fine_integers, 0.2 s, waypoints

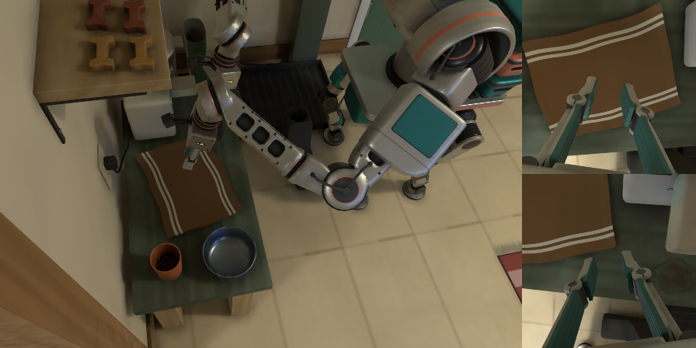R 708 37 123, 27 10 -96, 28 -96 -2, 34. L 786 207 143, 28 -9 -96, -23 -97 2, 34. Camera 792 825 1080, -17 -49 -86, -98 21 7
70816,3679,12292,-30192,-4322,-4413,3405,78643,20727,14344,30350,-3570,4487,3373

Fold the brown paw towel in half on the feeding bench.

72695,3943,9592,-30060,-4554,-4738,3403,83323,15907,11644,30061,-4239,5534,3372
